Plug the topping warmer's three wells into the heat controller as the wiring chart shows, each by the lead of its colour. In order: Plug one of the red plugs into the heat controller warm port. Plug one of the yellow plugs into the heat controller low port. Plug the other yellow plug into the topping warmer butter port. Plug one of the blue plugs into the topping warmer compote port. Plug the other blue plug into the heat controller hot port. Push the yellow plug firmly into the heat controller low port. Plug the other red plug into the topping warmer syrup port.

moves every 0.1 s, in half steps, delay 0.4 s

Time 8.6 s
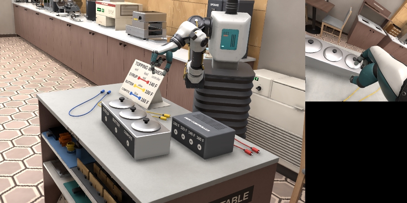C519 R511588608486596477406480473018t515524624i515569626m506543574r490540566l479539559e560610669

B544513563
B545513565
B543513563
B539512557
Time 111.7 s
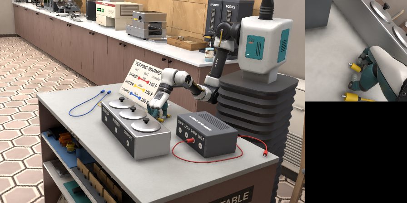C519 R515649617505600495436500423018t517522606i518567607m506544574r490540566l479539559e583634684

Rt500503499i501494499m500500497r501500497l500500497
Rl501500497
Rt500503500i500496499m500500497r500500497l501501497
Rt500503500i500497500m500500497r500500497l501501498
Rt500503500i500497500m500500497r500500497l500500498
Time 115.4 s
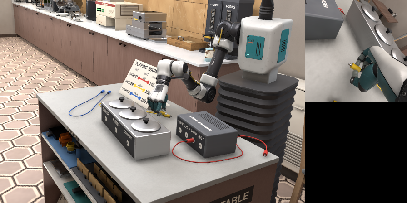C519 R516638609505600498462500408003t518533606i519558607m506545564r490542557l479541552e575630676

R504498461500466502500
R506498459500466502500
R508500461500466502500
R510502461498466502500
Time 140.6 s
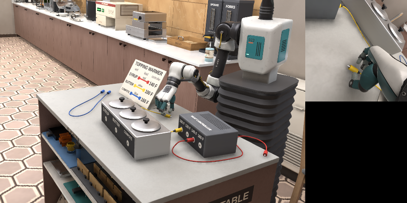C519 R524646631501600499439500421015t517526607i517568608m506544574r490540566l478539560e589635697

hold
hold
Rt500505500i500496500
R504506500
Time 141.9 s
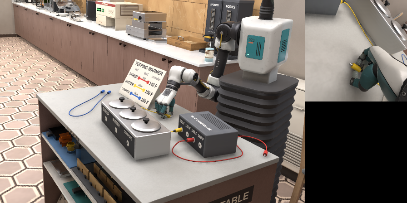C519 R524650631501600498439499421007t517531606i518562607m506544574r490540566l478539560e591636699

Rm500500497r500500497
R504502500t500503499i500497499m500500497l501500497
Rt500503499m500500497r500500497
Rm500500497r500500497l500500498
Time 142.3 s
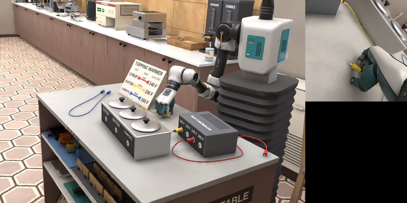C519 R524650631501600498439499421004t517532606i518560607m506544574r490540566l478539560e591636699

Rm500500497r500500497l500500498
hold
Rm500500497r500501497l500501498
hold
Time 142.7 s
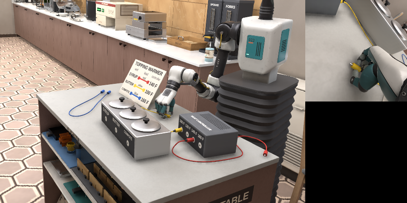C519 R524650631501600498439499421003t517533606i518559607m506544571r490540563l479539557e591636699

R502500500
R502496500m500501498r499501499l500501499
R502492500
R502486498
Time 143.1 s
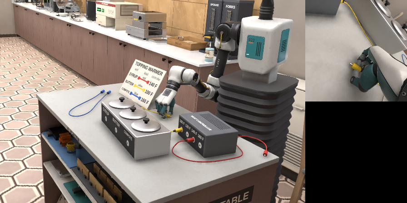C519 R524650631501600498439499421003t518534606i518559607m506544566r491541559l479540554e591636699

R502480498
R502476496
R499474492i501496499
R498474484
R494476481
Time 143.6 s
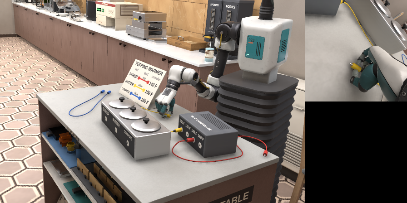C519 R524649631501600499439500421004t518534606i518560607m506545564r490542558l478541553e590636698

R488476477
R479476472498500498500
R470474465
R461474458498500498500
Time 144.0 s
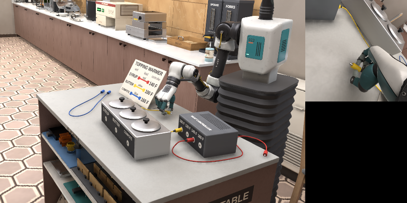C519 R524644630501600499439500421004t518533606i519559607m506545564r490542558l478541553e589635695

R457474450
R450476443498500498500
R446474439
R459480456
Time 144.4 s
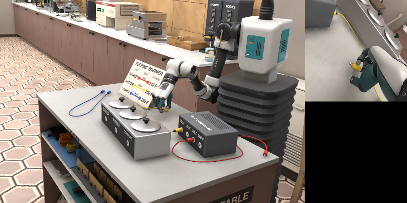C519 R519640624502600498439500421004t518533606i519559608m506545564r490542558l478541553e583634688

R482488480
hold
hold
hold
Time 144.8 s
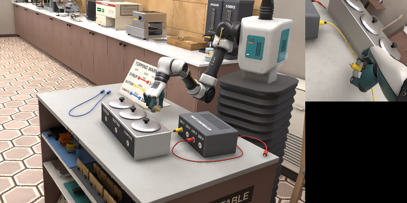C519 R509635613504600497439500421004t518533606i519559608m506545564r490542558l478541553e573629676

hold
hold
Rt500504499i501495498l500500499
Rt500505498i501494497r500501499
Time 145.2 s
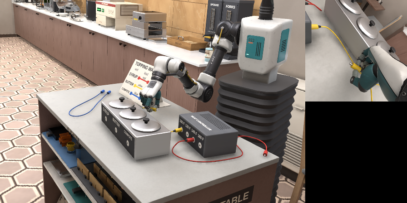C519 R506634611504600497439500421004t518533606i519559608m506545564r490542558l478541553e571628674

Rm500500499
Rt500506497i500493497r500501499l500501499
Rr500501499
hold
Ri501494497
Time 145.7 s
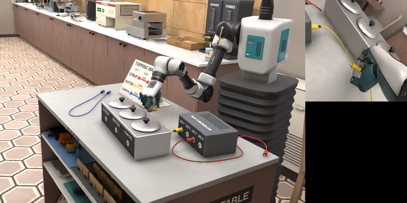C519 R506634611504600497439499421003t517533606i519559607m506545564r490542557l478541552e571628674

R504494500
R504484500e498488502
R502470500e498472502
R502452500e498456504
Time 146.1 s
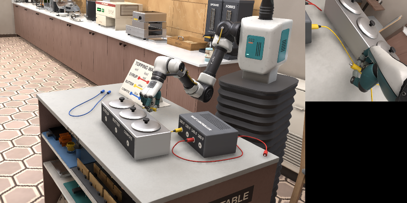C519 R506634611504600497439499421003t517533606i518558607m507545563r490543556l478542551e571628674

R504444500e498450502
R504442500e498448502
R502448500e498450502
R502454500e498452504
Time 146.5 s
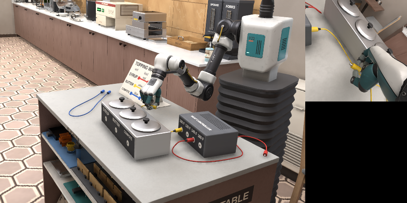C519 R506630611503600496439499421003t517534606i518558607m507545563r490543556l478542551e571625674

R502456500e501454506
R504456502e501454506
R504454502e501454506
R504458500e501456506
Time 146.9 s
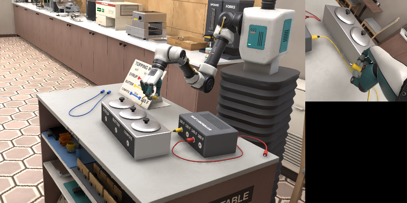C519 R506619611504600496439499421003t517534606i518558607m507545563r490543556l478542551e571615673

R502458500e500456504
R502462500e501456506
R502470500e503462508
hold
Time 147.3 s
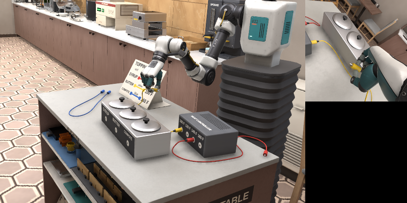C519 R506611611504600496439499421003t517534606i518558607m507545563r490543556l478542551e571605674

hold
hold
hold
hold
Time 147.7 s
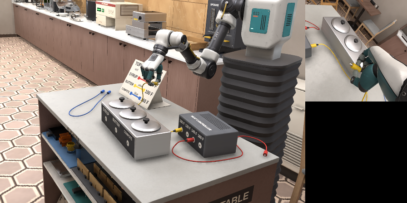C519 R506604611504600497439499421003t517534606i518558607m507545563r490543556l478542551e572597674

hold
hold
hold
hold
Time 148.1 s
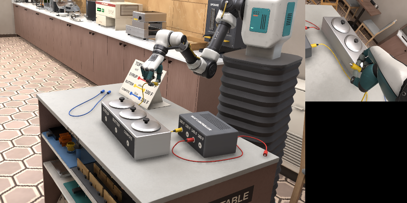C519 R506605611504600497439499421003t517534606i518558607m507545563r490543556l478542551e572596674

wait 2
R502494498 B499499500
R502494496500502500500 B498498501
R502496496 B497497502
R502496496 B496497502
R501496494 B496497502
R501496492 B495496503
R501496488500502500500 B495495503
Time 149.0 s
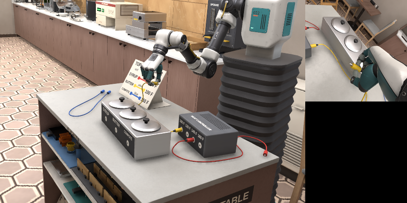C519 R506604611504600497439500421003t517534606i518558607m507545563r490543556l478542551e572596674

R499496490 B494494503
R499496490 B493494504
R499496488500502500500 B492493505
R501494486 B492493505
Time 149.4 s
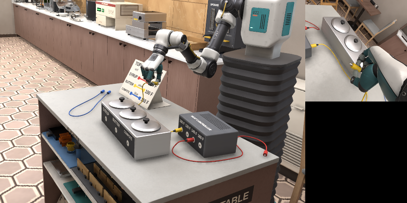C519 R506604611504600497439500421003t517534606i518558607m507545563r490543556l478542551e572596675

R501494486 B492493504
R498496484500502500500 B491492505
R498498484 B490491505
R498496484500502502500 B490491506
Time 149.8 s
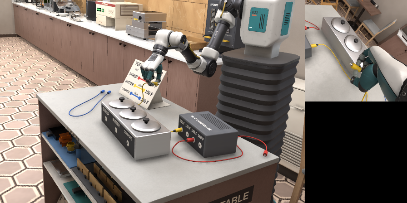C519 R506605611504600497439500421003t517534606i518558607m507545563r490543556l478542551e572595675

R498496484500502502500 B490491506
R498494480 B489490507
R498496480500504500500 B488490507
R498496480 B488489507
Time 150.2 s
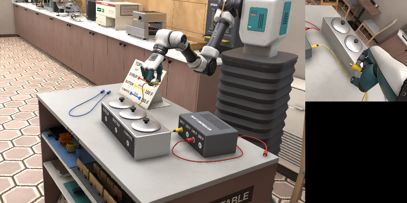C519 R506604610504600497439500421003t517534606i518558607m507545563r490543556l478542551e572593676

R498496480500504500500 B488489507
R496496480 B487489507
R496496478 B487489507
R498496476498504500500 B487488507
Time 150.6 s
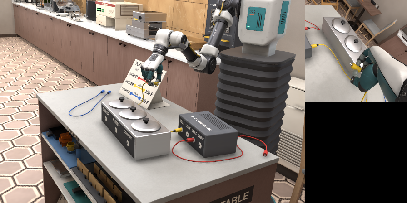C519 R506604610504600497439500421003t517534606i518558607m507545563r490543556l478542551e572592677

R498496478 B487488507
R496498476500504502500 B486488508
R496496478500502502500 B486488508
R498496480500502500500 B487488508
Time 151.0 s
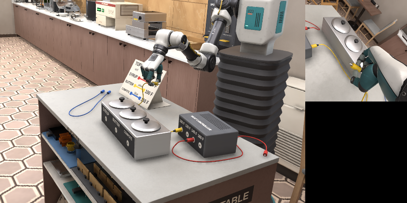C519 R506604610504600497440500420003t517534606i518558607m507545563r490543556l478542551e572590679

R498494478500504500500 B486487508
R496496476 B486487508
R496496478 B486488507
R496496478498504502500 B487488507
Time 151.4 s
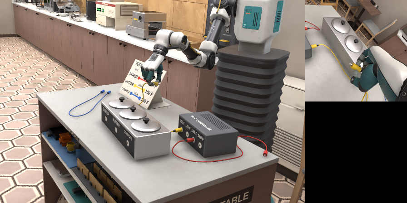C519 R506605610504600497439500421003t517534606i518558607m507545563r490543556l478542551e571587682

R498496476 B487488508
R498496476500504500500 B487488508
R496496478 B487489507
R498496482500502500500 B487489507
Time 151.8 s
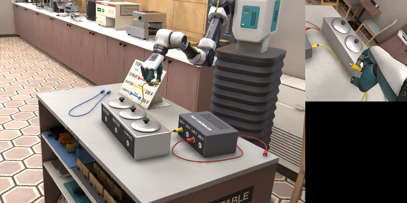C519 R506604610504600497440500420003t517534606i518558607m507545563r490543556l478542551e570584684

R498496482500502502500 B488489507
R498496480500504502500 B488489507
R496496480 B488489507
R498496480498502500500 B488490507
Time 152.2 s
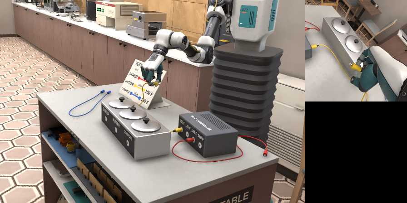C519 R506604610504600497439500421003t517534606i518558607m507545563r490543556l478542551e569581687

R498494482498502500500 B489490506
R500496482 B490491506
R498496484500502500500 B490491506
R498496484500504500500 B490492505
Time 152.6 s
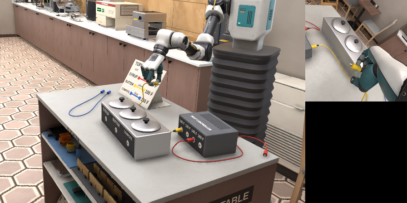C519 R507605610504600497439500421003t517534606i518558607m507545563r490543556l478542551e568578689

R499496486 B491492505
R501496488 B492492505
R499496488 B492493505
R499498490500502500500 B493494504
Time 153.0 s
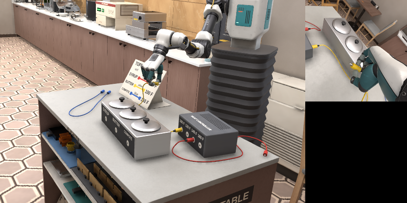C519 R507604610504600496440500420003t517534606i518558607m507545563r490543556l478542551e567575692

R499496490 B494494503
R501494490 B494495503
R501496492500502502500 B495495503
R501496494 B496496503
